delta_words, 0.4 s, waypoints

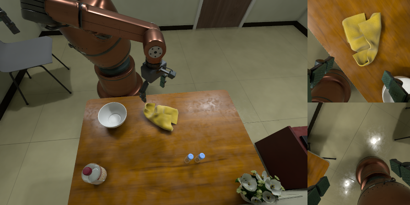R -614 348 608, 0 100 0, -77 0 63, 138. L 7 570 431, 0 100 0, -70 0 -71, 116. Camera 739, 1 84 54, 100 -1 0

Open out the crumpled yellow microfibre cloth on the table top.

R right 0 L right 1 down 44 away 7 cw 2 close 40
